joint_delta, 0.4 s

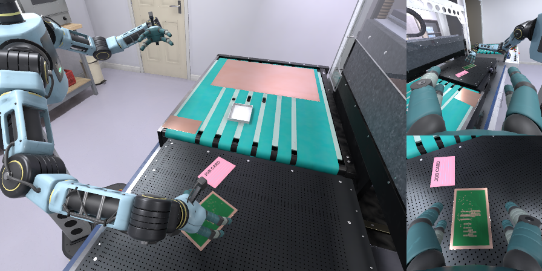R joints -15 52 46 69 84 -79 25, 394 -646 62, 63 22 -74, 33 -95 0, 107, tips 19 -61 131, 19 61 131, -19 61 131, -19 -61 131. L joints 52 26 -28 73 127 -90 15, 509 63 298, -27 -96 -7, -95 28 -11, 112, tips 19 66 131, 19 -66 131, -19 -66 131, -19 66 131. Torso joints 766. Camera 247 -911 574, 35 69 -64, 89 -45 1

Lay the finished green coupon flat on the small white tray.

R507490480479495513474501t500500500i500500500m500500500r500500500
